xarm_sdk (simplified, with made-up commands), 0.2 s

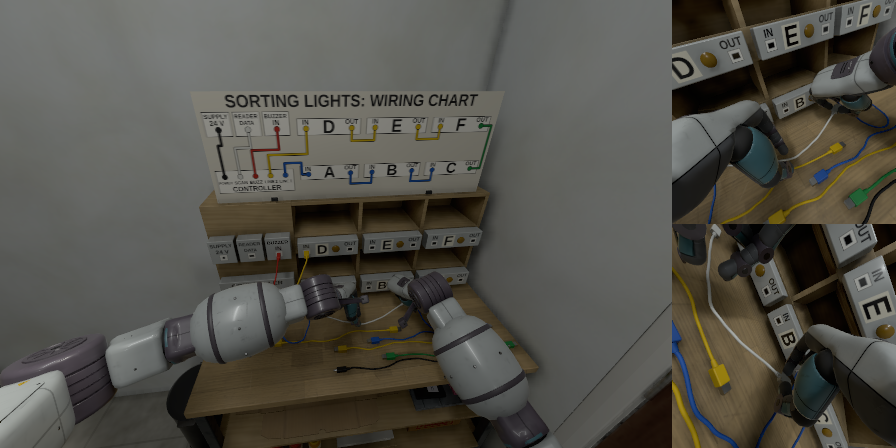R 772 -242 55, 30 -37 -88, 86 50 8, 4, tips 24 40 133, 27 73 136, 9 55 85. L 687 -64 78, 0 -34 -94, -100 6 -3, 4, tips 22 -41 152, 24 -75 154, 9 -54 92. Base. Head 0 29. Camera 157 0 695, 88 0 -48, 0 -100 0
right.set_servo_cartesian([771.9, -241.7, 54.9, 174.6, 28.0, 117.6])
right.set_gripper_position(26)
right.move_thumb(23.8, 39.8, 132.9)
right.move_index(26.7, 72.8, 135.7)
right.move_middle(8.8, 54.7, 84.8)
left.set_servo_cartesian([686.8, -64.4, 77.9, -178.4, -19.8, -94.2])
left.set_gripper_position(26)
left.move_thumb(22.1, -40.7, 152.4)
left.move_index(24.1, -75.2, 154.0)
left.move_middle(8.7, -54.4, 91.9)
base.move(0.0, 0.0, 0.0)
head.move(-0.1, 28.7)

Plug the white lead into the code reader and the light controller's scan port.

right.set_servo_cartesian([771.8, -241.7, 55.0, 174.6, 28.0, 117.6])
right.set_gripper_position(2)
right.move_thumb(24.0, 42.5, 132.0)
right.move_index(26.7, 70.1, 134.6)
right.move_middle(8.8, 54.7, 84.1)
left.set_servo_cartesian([699.8, -81.8, 64.5, -178.7, -24.3, -92.1])
left.set_gripper_position(76)
left.move_thumb(21.3, -36.1, 153.7)
left.move_index(22.6, -80.7, 155.2)
left.move_middle(8.7, -54.4, 92.5)
